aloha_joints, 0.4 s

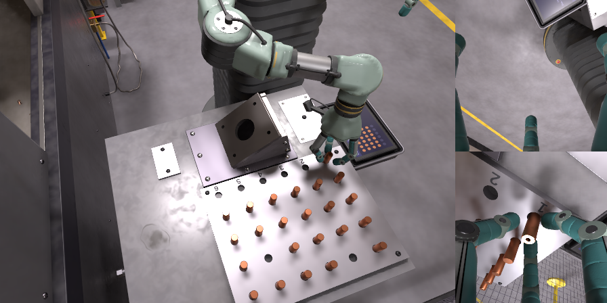R joints 80 11 -95 76 -142 99 128, 594 -44 39, 21 -10 -97, 1 99 -10, 28, tips 0 -23 146, 19 11 146, -19 10 146. L joints 117 42 -94 105 -109 121 -67, 451 202 322, 0 0 -100, 0 -100 0, 142, tips 0 82 147, 71 -41 147, -71 -41 147. Torso joints 402. Camera 862 -403 705, -48 15 -87, 32 95 -1
[2.039, 0.725, -1.645, 1.841, -1.894, 2.108, -1.163, 1.00, 0.000, 0.082, 0.147, 0.071, -0.041, 0.147, -0.071, -0.041, 0.147, 1.398, 0.195, -1.650, 1.327, -2.483, 1.720, 2.230, 0.20, 0.000, -0.023, 0.146, 0.019, 0.011, 0.146, -0.019, 0.010, 0.146, 0.402]

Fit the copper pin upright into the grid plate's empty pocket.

[2.039, 0.725, -1.645, 1.841, -1.894, 2.108, -1.162, 1.00, 0.000, 0.082, 0.147, 0.071, -0.041, 0.147, -0.071, -0.041, 0.147, 1.405, 0.198, -1.649, 1.336, -2.481, 1.726, 2.232, 0.30, 0.000, -0.029, 0.146, 0.026, 0.014, 0.147, -0.025, 0.015, 0.146, 0.402]
